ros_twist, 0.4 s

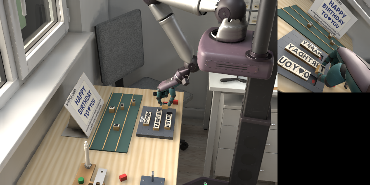R 304 -53 73, 0 0 -100, 99 16 0, 11, tips 15 29 124, 15 65 125, 6 45 63, -10 42 56, -22 42 51. Base. Camera 11 1352 986, 25 -82 -51, -96 -29 0

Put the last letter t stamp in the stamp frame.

twist: {linear: {x: -0.023, y: -0.005, z: -0.069}, angular: {x: 0.00, y: 0.00, z: 0.00}}
gripper: {position: 0.000}
thumb: {thumb_x: 0.000, thumb_y: 0.000, thumb_z: 0.000}
index: {index_x: 0.000, index_y: 0.000, index_z: 0.000}
middle: {middle_x: 0.000, middle_y: 0.000, middle_z: 0.000}
ring: {ring_x: 0.000, ring_y: 0.000, ring_z: 0.000}
little: {little_x: 0.000, little_y: 0.000, little_z: 0.000}
cmd_vel: {linear: {x: 0.000, y: 0.000}, angular: {z: 0.000}}
